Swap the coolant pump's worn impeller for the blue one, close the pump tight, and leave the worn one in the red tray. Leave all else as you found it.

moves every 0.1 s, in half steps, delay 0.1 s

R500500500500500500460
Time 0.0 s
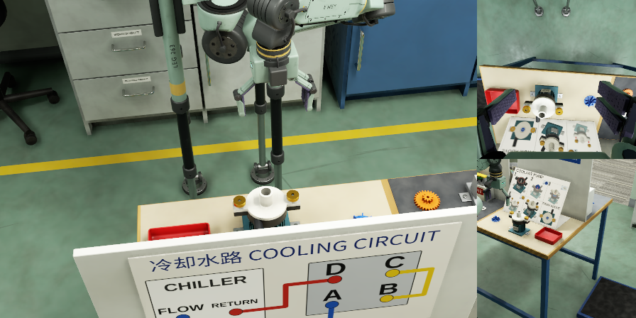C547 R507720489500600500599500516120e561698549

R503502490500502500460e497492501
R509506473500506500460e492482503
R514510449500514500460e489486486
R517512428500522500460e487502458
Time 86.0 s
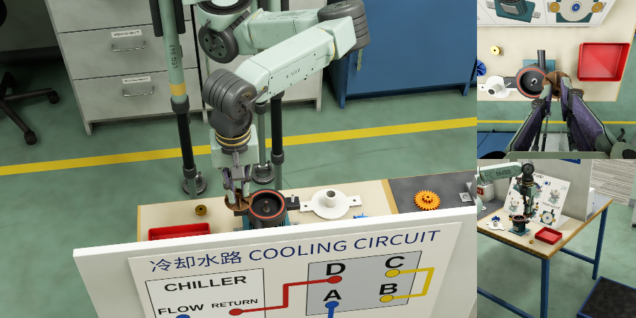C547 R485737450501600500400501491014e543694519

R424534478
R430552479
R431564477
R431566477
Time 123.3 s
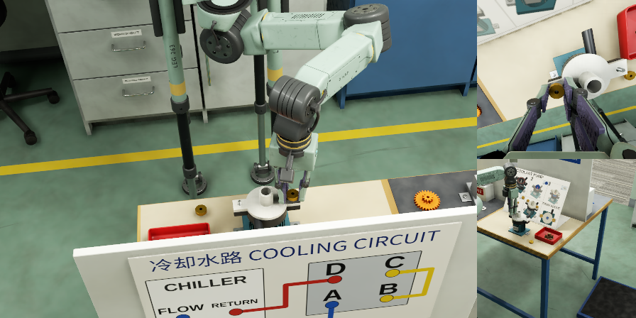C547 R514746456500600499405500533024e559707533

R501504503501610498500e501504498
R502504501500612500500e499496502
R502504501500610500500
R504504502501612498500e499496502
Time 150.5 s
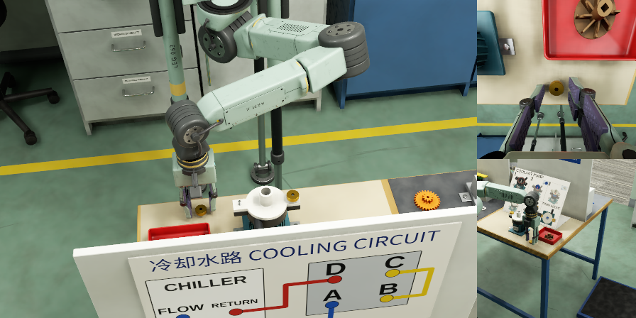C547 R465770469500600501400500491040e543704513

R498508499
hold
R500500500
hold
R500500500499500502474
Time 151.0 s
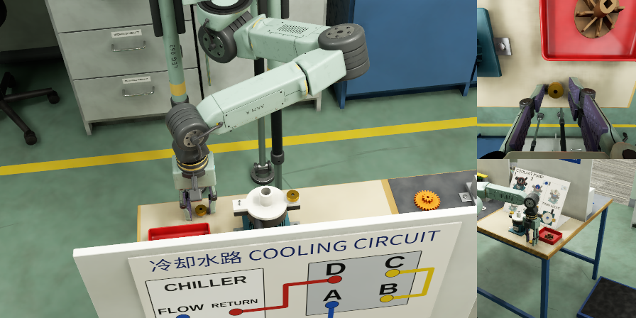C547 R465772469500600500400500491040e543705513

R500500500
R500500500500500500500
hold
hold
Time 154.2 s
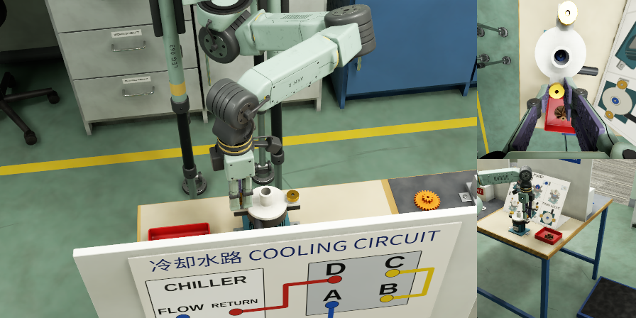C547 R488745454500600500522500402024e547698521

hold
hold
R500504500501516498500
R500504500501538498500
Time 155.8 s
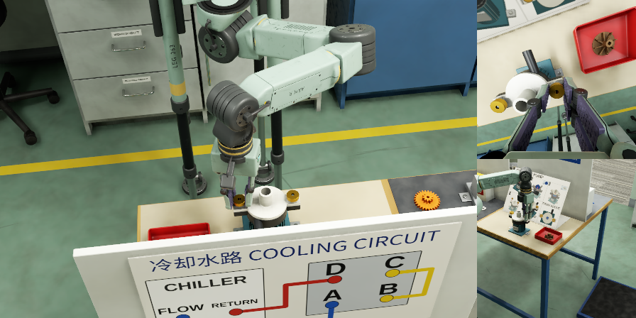C547 R488746454500600500405500531024e549707517

R501504498501610498500e500498500
R501504498501610498500e499496502
R500504500500610500500
R500504500500610500500e500500500
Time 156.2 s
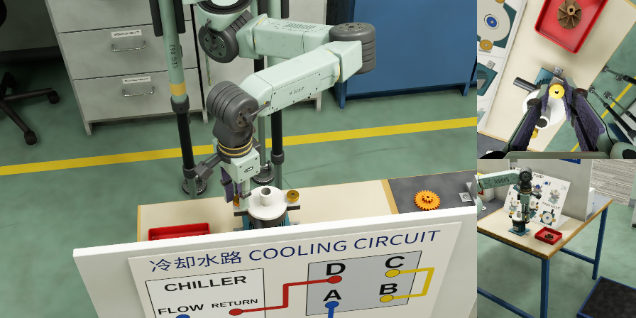C547 R488746454500600500454500589024e548707517

R500504500500610500500e500498500
R500504500500612500500e500500500
R500504500500612500500e499496502
R500504500500610500500
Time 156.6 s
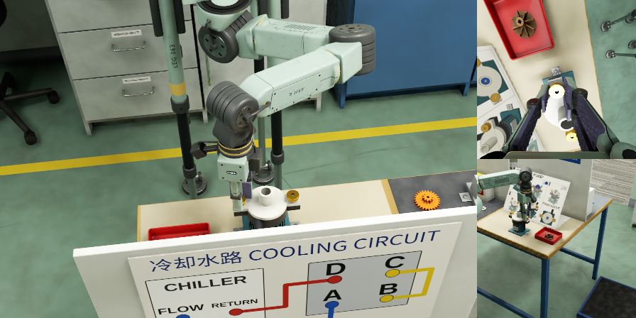C547 R488747454500600500530500595024e548707517

R500504500500610500500e500500500
R500504500500608500500e498496499
R500504500500608500500
R500504500500610500500e501498503
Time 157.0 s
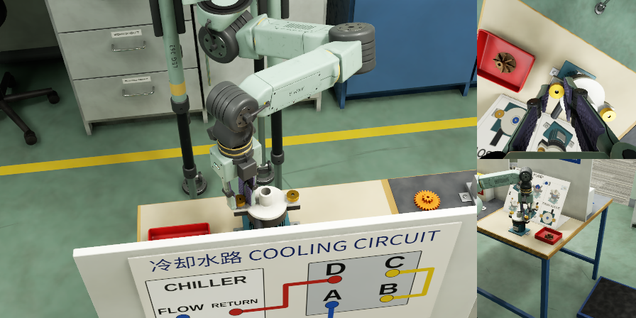C547 R487747454500600500589500546024e548707517

R500504500500608500500e501496503
R500504500500602500500
R500504500500568500500
R500504500500526500500
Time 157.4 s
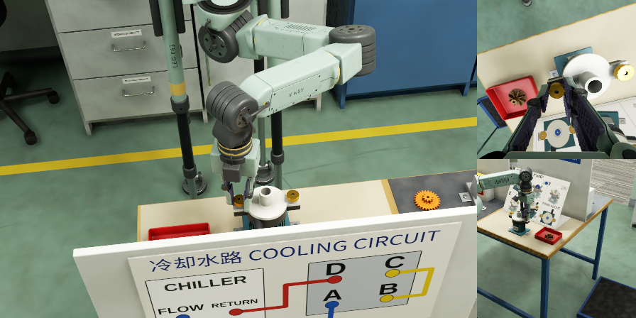C547 R487747454500600500597500475024e548708517

hold
hold
R500504500500498500514
R500504500500496500509
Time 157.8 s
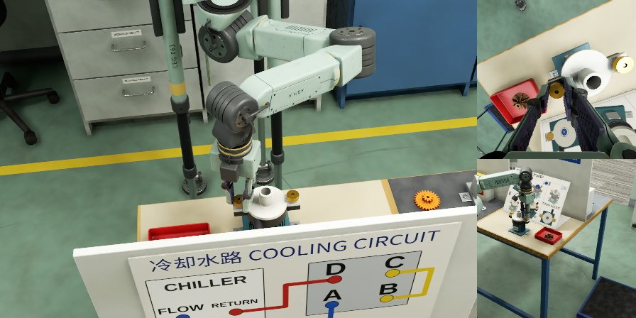C547 R487747454500600500595500470024e548709516

R500504500500492500500
R500500500500482500500
R500498500500448500500
R500500500500412500500
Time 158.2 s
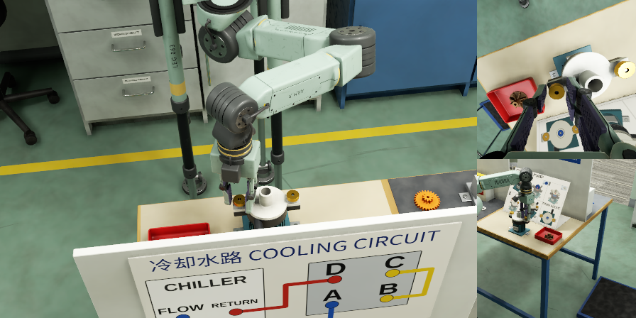C547 R487747454500600500598500480033e548708517

R502498501500394500500
R500498500500390500500
R500498500500388500500e494460517
R500500500500390500500
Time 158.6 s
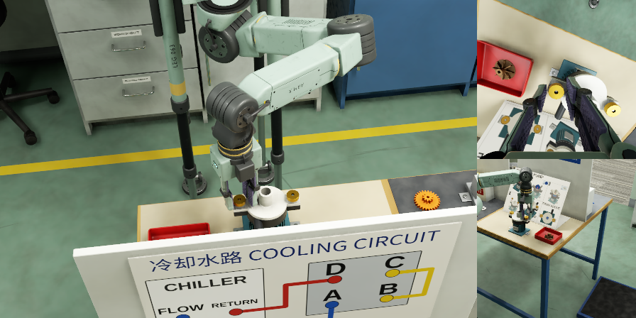C547 R487747454500600500585500552033e548703519

R500498500500388500500e498486508
R500498500500390500500e501496503
R500500500500388500500e504508497
R502500501500390500500
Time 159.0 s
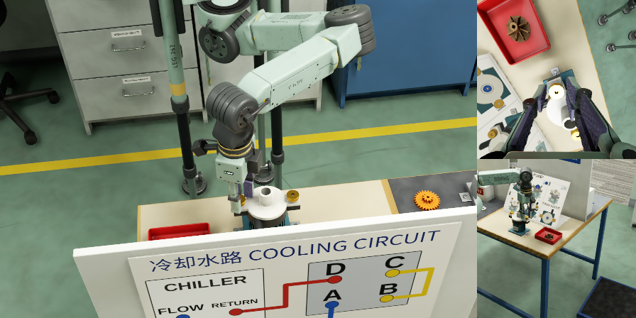C547 R488747454500600500522500598033e547698521

R500500500500390500500e502504501
R500498500500388500500e500502500
R498500499500390500500e499498502
R501500498500388500500e500498500
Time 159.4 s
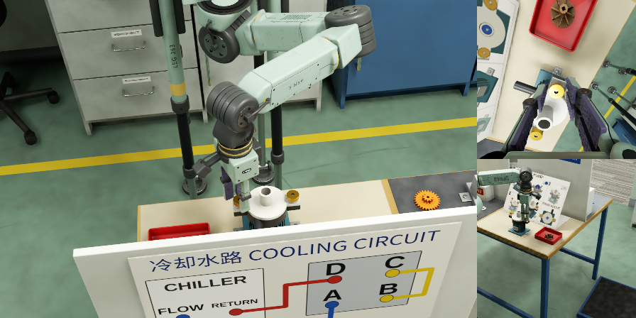C547 R488747454500600500445500584033e547699521

R500500500500392500500e500500500
R500500500500392500500e501506498
R502500501500388500500e499496502
R500498500500388500500e501504498
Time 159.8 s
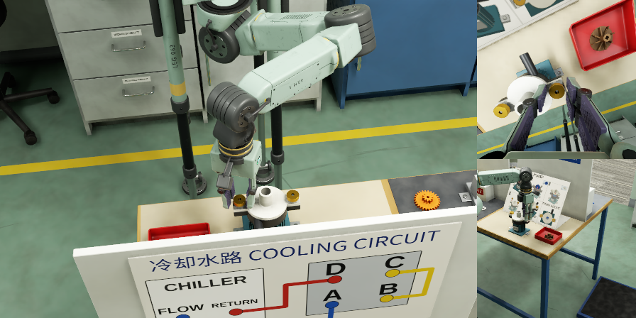C547 R488747454500600500402500520033e547698521

R500500500500390500500e499496502
R500502500500390500500e500500500
R500500500501388498500e500498500
R499500502500388500500e502508496
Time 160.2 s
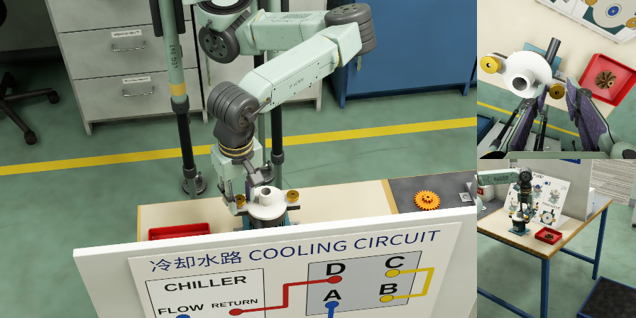C547 R488747454500600500417500444033e547698521

R500500500500390500500e500502500
R500500500500390500500e498494504
R500500500500390500500e498498499
R500500500500396500500
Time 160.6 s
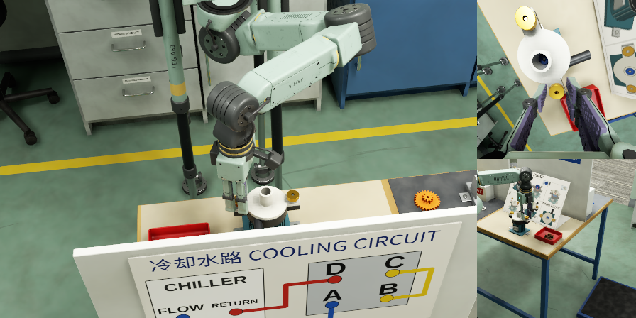C547 R488747454500600500482500402033e547698521

R500500500500434500500
R500500500500474500500
Re502506496
hold
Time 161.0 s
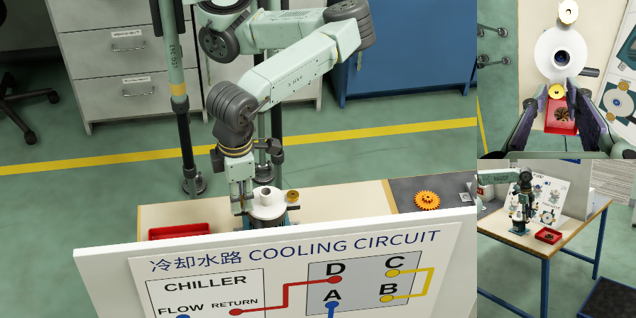C547 R488747454500600500522500402033e547696522

hold
R500500500500502500481
R500498500500504500500
R500498500500508500500
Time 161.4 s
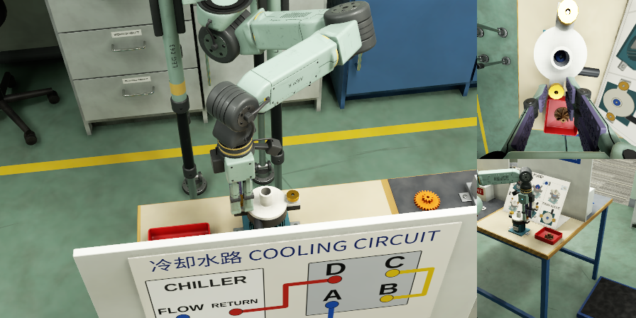C547 R488747454500600500521500402029e547697521

R500500500500518500500
R500500500500552500500
R500500500500588500500
R500500500500608500500
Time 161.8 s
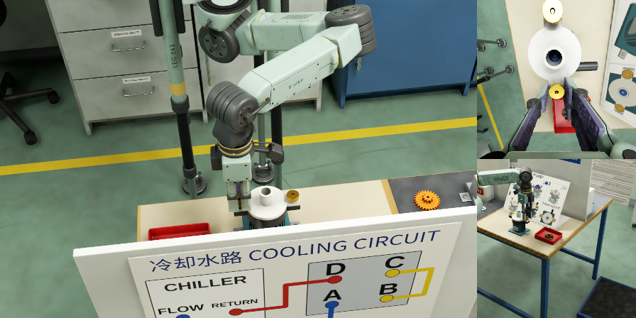C547 R488747454500600500495500400024e547698521

R500500500500610500500
R500500500500612500500e505540485
R500500500500612500500e503532488
R500500500500612500500e501506498
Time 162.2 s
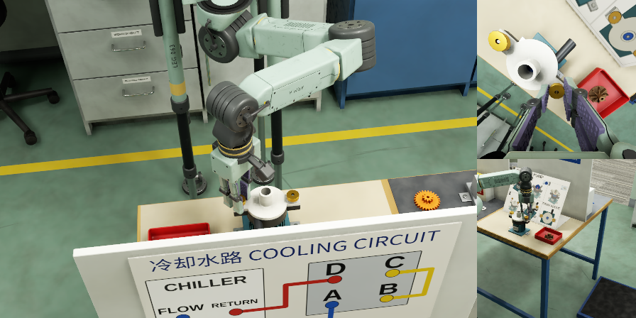C547 R488747454500600500426500433024e548705518

R500500500500610500500
R500500500500610500500e500498500
R500500500500610500500e499496502
R500500500500612500500
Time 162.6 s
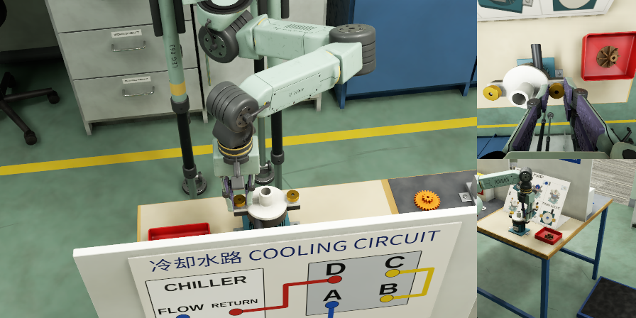C547 R488747454500600500400500506024e548707517

R500502500500612500500e498498499
R500500500500610500500
R500500500500612500500e502502501
R500500500500612500500e499494502
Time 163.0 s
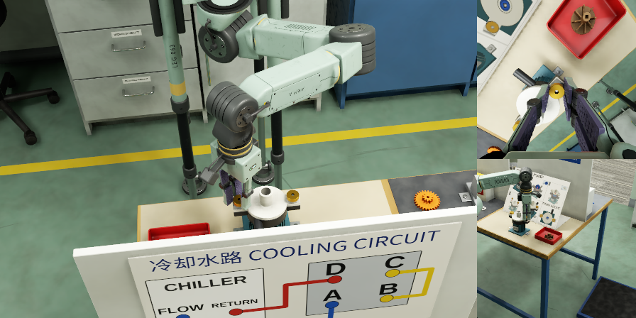C547 R488747454500600500435500576024e548707517

R500502500500610500500
R500500500500610500500e500492504
R500500500500612500500
R500500500500610500500e500502500
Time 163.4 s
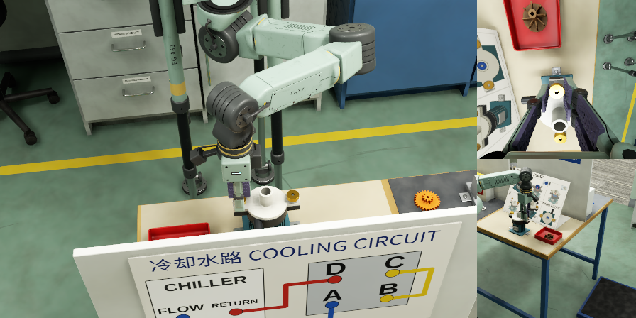C547 R487747454500600500508500600024e548707517

R500500500500610500500e499494502
R500500500500612500500
R500500500500612500500e500500500
R502500501500610500500e501496503
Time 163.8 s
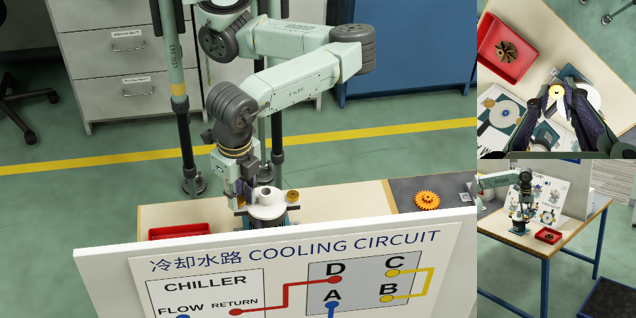C547 R487747454500600500577500563024e548707517

R502500501500610500500
R500500500500610500500e500500500
R500500500500602500500e499494502
R500500500500566500500
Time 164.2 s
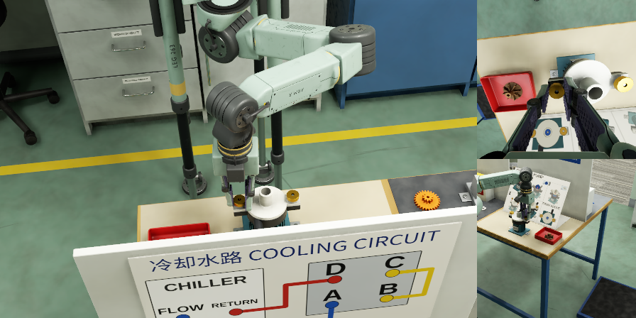C547 R487747454500600500599500490024e548707517

hold
hold
hold
R500500500500498500514
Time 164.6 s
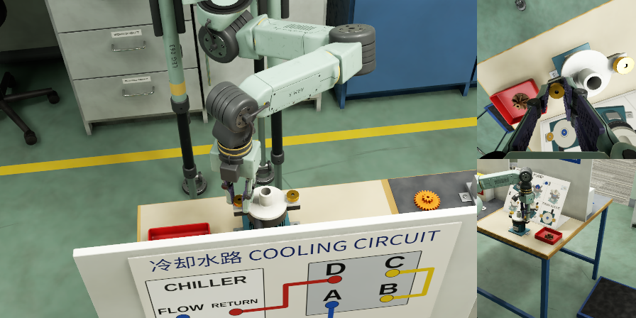C547 R487747454500600500595500470024e548707517

R501500498500496500509
R501500498500494500500
R500500500500484500500
R501500503500448500500
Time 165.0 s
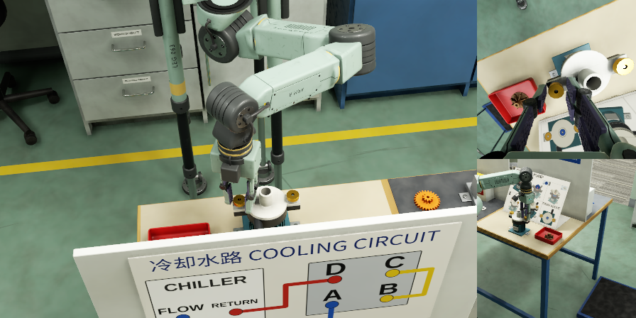C547 R488747454500600500596500473033e548707517

R501500503500412500500
R500500500500392500500
R500498500500390500500e494460517
R501500498500390500500
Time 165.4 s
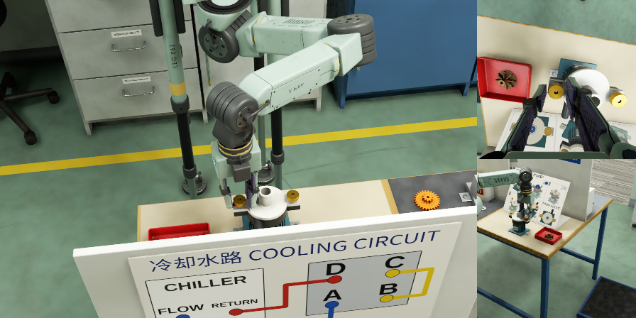C547 R488747454500600500594500535033e548703519

R500500500500390500500e497488505
R500500500500388500500
R498500499500390500500e502502501
R500498500498390499500e502502501
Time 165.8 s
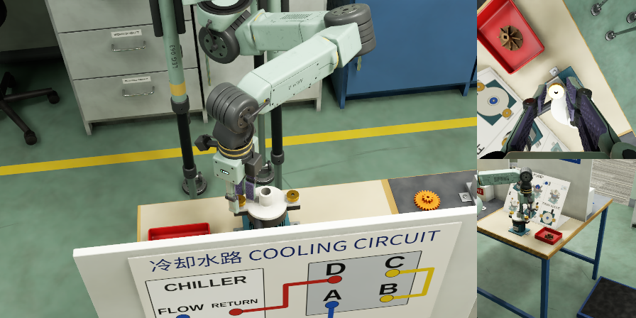C547 R488747454500600500541500591033e547698521

R500502500500390500500e504510497
R500500500500390500500e502502501
R500498500500390500500e499494502
R500498500500388500500e502500501
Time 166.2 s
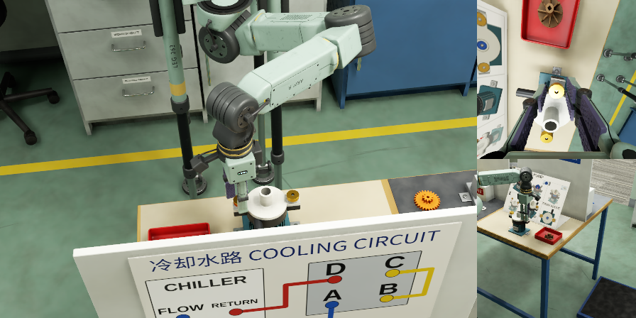C547 R488747454500600500464500593033e547699521

R500500500500388500500e500500500
R500502500500388500500e501506498
R500500500500388500500e499496502
R498500499500388500500e501504498
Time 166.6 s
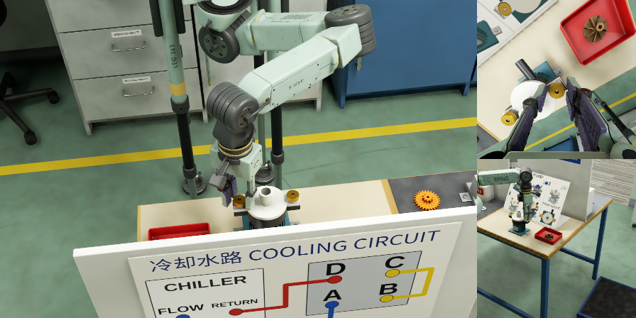C547 R488747454500600500408500539033e547698521

R498500499500388500500e497496501
R500500500500390500500e500500500
R502498501500390500500e501498503
R500500500500388500500e503506499
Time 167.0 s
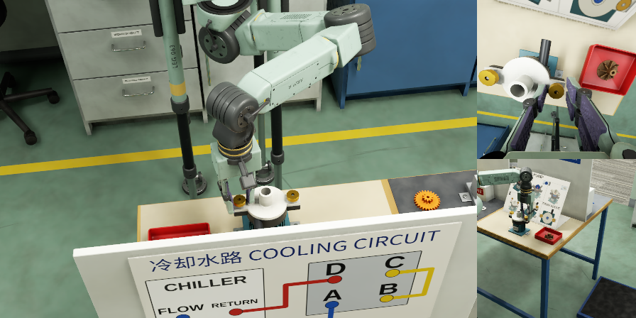C547 R488747454500600500408500462033e547698521

R500500500500388500500e501504498
R500500500500390500500e498496499
R500500500500388500500e500500500
R500502500500388500500
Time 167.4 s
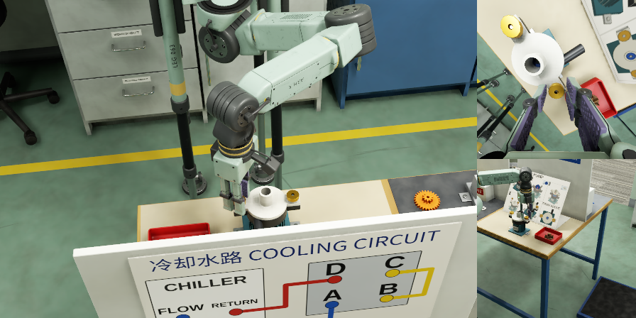C547 R488747454500600500462500407033e547698521

R500502500500394500500e494480508
R501500503500434500500
R500500500500474500500
hold
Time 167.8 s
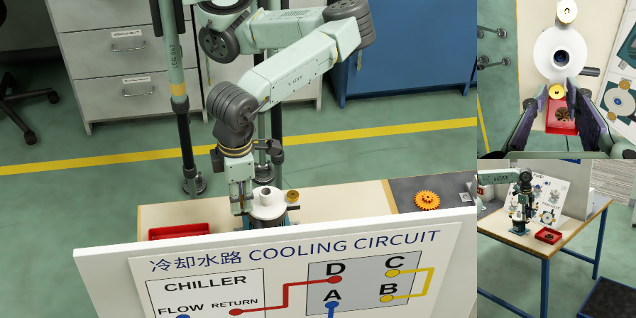C547 R488747454500600500522500402033e547695522

hold
R499500502500502500481
R500500500500504500500
R500498500500508500500
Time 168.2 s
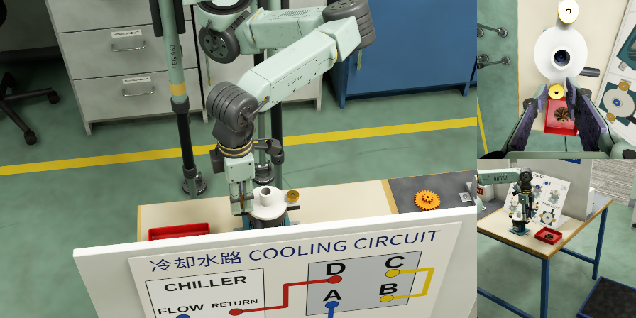C547 R488747454500600500522500402030e546695522

R500498500500518500500
R500498500500552500500
R498500499500588500500
R498500499500606500500
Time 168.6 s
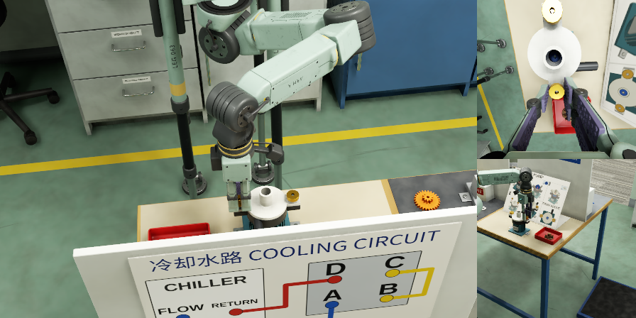C547 R488747454500600500496500400024e547697522

R498500499500612500500
R498500499500612500500
R498500499500612500500e504540482
R498500499500612500500e503532486
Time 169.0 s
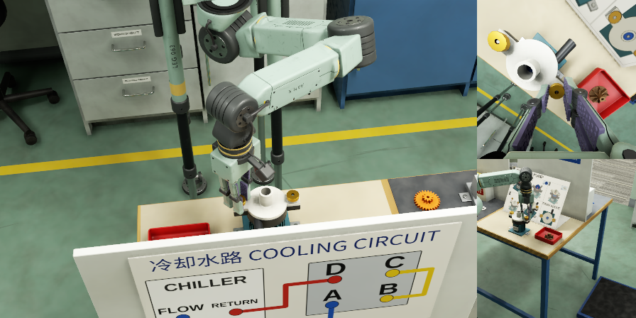C547 R488747454500600500426500433024e548703519

R498500499500610500500e499504497
R498500499500608500500
R500500500502610501500e500498500
R499500502500612500500e498496499
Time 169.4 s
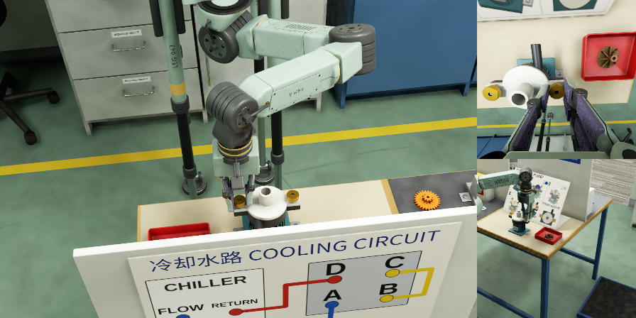C547 R488747454500600500400500505024e548707517

R499500502500614500500
R499500502500610500500e501498503
R500500500500612500500
R500500500500612500500e499502497
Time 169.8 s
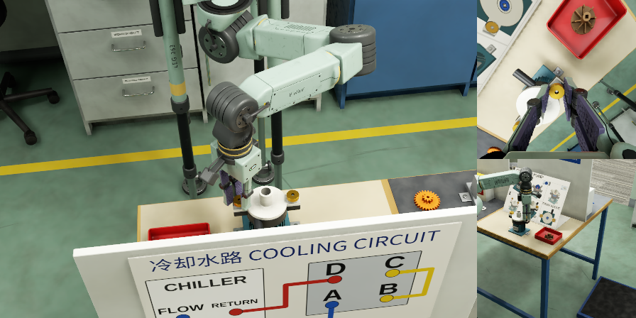C547 R488747454500600500435500576024e549707517

R500500500500610500500e499494502
R500500500500610500500
R500500500501610498500e500492504
R502500501501610498500e499494502
